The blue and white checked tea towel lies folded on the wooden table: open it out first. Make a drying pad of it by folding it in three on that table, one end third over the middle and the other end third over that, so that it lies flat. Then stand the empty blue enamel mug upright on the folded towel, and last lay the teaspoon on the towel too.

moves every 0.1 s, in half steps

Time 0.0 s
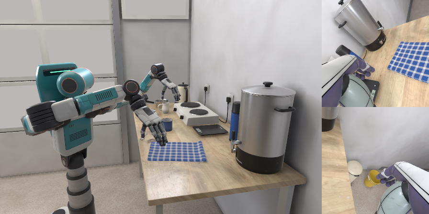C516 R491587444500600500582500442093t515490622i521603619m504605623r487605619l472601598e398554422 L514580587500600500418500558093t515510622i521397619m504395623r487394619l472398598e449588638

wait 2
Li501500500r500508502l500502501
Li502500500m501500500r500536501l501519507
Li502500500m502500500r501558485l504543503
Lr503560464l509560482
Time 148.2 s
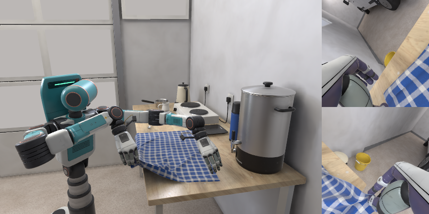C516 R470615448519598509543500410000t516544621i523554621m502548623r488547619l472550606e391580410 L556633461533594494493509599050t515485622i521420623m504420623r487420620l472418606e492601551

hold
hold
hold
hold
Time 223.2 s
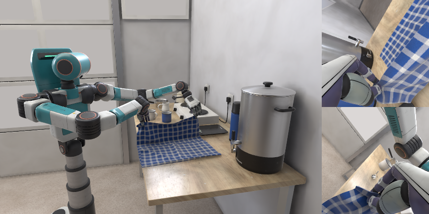C516 R471611549515596525476479595000t516542623i521552620m504547623r488548620l472550606e422575454 L558607572537593509476500597000t518447619i520437623m504457621r488449620l472447607e464583621

R519494418508500509500e479502457 L521490404513502499500
R519502418508500509500e479508461 L519500404513502499500
R519508418508500509500e479514468 L520506406512502497500
R518514420510500509500e480524474 L519514409512502497500
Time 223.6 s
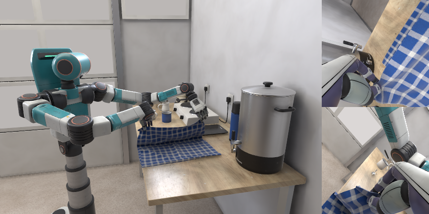C516 R475612531509594532477471593000t516542623i521552620m504547623r488548620l472550606e418576445 L563607552537591518477491597000t518446619i520436623m504457621r488449620l472447607e474586604

R518518422511500506500 L517520410513502499500
R517526425509500507500 L517528414513502499500
R516532427509500507500 L517534418513502499500
R513536435511498506500 L516540426513502499500
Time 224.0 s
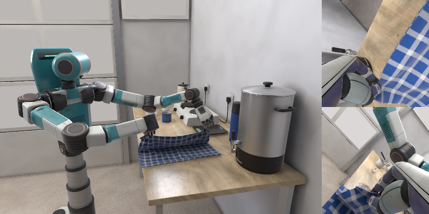C516 R479618515504592540479462590000t516542623i521552620m504547623r488548620l472550606e414583442 L567614534537589526478481596000t518446618i520435623m504456621r488449620l472447607e480588587

R512540442511498506500 L513542433514502498500
R511544450509500507500 L511546441514504498500
R511544454509500507500 L511550445513504499500
R508542464509500507500e505514517 L508548457510502498500
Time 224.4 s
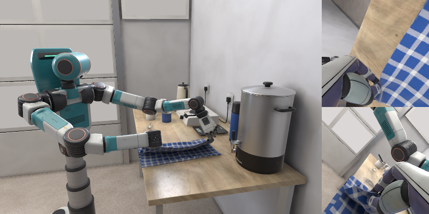C516 R482627505499588548480453586000t516542623i521552620m504547623r488548620l472550606e413590444 L570625521538586534480471594000t519446618i520435623m504456621r488449620l472447607e482588571

R504540474507500506500 L504544470508502499500
R503538481506500504500 L503544481508502499500
R503538488506500504500 L502544484508500499500
R504538489506498504500 L500542485508500499500
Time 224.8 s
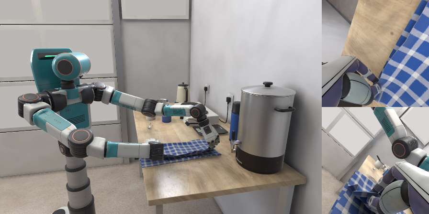C516 R483636501496585552482448583000t516542623i521552620m504547623r488548620l472550606e414593449 L571635517539583540481465592000t519445618i520435623m504457621r488449620l472447607e482589563

R504536489506498504500 L499542487508502499500
R501520493503500503500 L499524492506502499500
hold
hold
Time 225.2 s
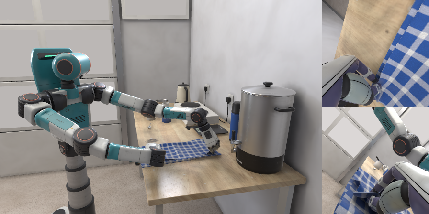C516 R483640499494584554483445582000t516542623i521552620m504547623r488548620l472550606e417594455 L572639516539582542481462591000t519445618i520435623m504457621r488449620l472447607e482589558

Lt501479485
hold
R500500500 L498500501
hold
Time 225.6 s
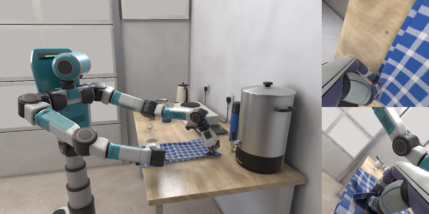C516 R483640499494584554483446582000t516542623i521552620m504547623r488548620l472550606e417594455 L571639516539582542481462591000t519445618i520435623m504457621r488449620l472447607e482589558

hold
hold
hold
hold
hold
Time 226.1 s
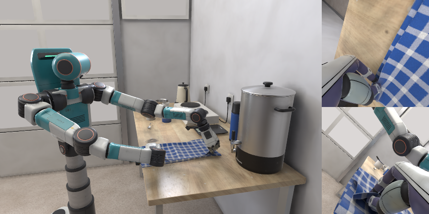C516 R483640500494584554483446582000t516542623i521552620m504547623r488548620l472550606e417594455 L571639516539582542481462591000t519445618i520435623m504457621r488449620l472447607e482589558

hold
hold
L497500497
hold
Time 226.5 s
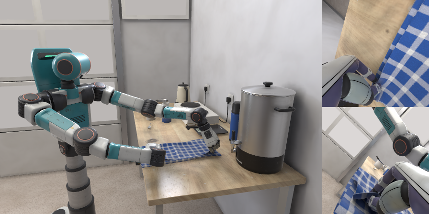C516 R483640500494584554483446582000t516542623i521552620m504547623r488548620l472550606e417594455 L572639516539582542481462591000t519445618i520435623m504457621r488449620l472447607e482589558

hold
hold
hold
R500500500 L500500500
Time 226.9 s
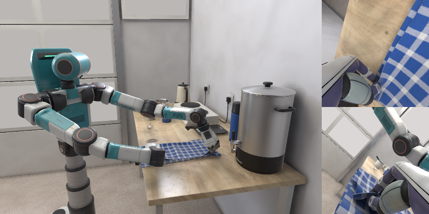C516 R483640499494584554483446582000t516542623i521552620m504547623r488548620l472550606e417594455 L571639515539582542481462591000t519445618i520435623m504457621r488449620l472447607e481589558

R501498502 L501500502
hold
hold
hold
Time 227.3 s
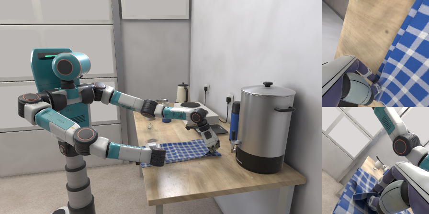C516 R483640500494584554483446582000t516542623i521552620m504547623r488548620l472550606e417594455 L572639516539582542481462591000t519445618i520435623m504457621r488449620l472447607e482589558

R497500499 L497498497
hold
L498498501
hold
